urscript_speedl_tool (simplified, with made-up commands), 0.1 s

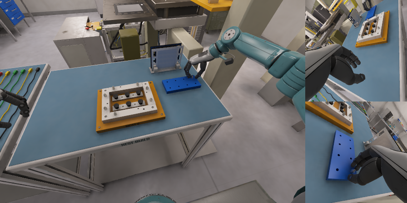R 208 411 522, -2 100 0, -96 -2 28, 22, tips 15 28 124, 24 65 125, 7 65 125. L -397 308 196, 2 100 3, -52 4 -85, 29, tips 15 -25 124, 23 -69 125, 6 -69 126. Base. Head -14 50. Camera 445, 0 76 64, 100 0 0

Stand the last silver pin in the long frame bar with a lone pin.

right: speedl(in_tool([0.000, 0.000, 0.000, 0.00, 0.00, 0.00]), a=5)
right: rq_move(204)
right: set_thumb([-0.001, 0.025, 0.000])
right: set_index([0.000, -0.020, 0.000])
right: set_middle([0.000, -0.025, 0.000])
left: speedl(in_tool([0.000, 0.000, 0.000, 0.00, 0.00, 0.00]), a=5)
left: rq_move(177)
left: set_thumb([0.000, 0.000, 0.000])
left: set_index([0.000, 0.000, 0.000])
left: set_middle([0.000, 0.000, 0.000])
set_base([0.000, 0.000, 0.00])
set_head([0.00, 0.00])
